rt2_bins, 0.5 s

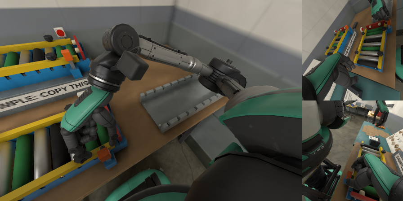R 254 -6 984, -41 0 -91, 2 100 -1, 22, tips 15 21 124, 15 73 126, 6 44 74, -10 40 66, -21 39 59. L 317 388 1065, 0 0 -100, -71 71 0, 24, tips 15 -27 124, 21 -66 125, 4 -66 125, -13 -67 122, -28 -69 110. Base. Head -32 42. Camera 145 -44 1246, 50 -39 -77, -52 -85 9

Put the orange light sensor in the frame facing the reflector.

0 136 91 157 129 123 110 197 128 128 128 128 128 128 128 128 128 128 128 128 128 128 128 128 128 128 128 128 128 191 128 128 128 128 128 128 128 128 128 128 128 128 128 128 128 128 128 128 128 128
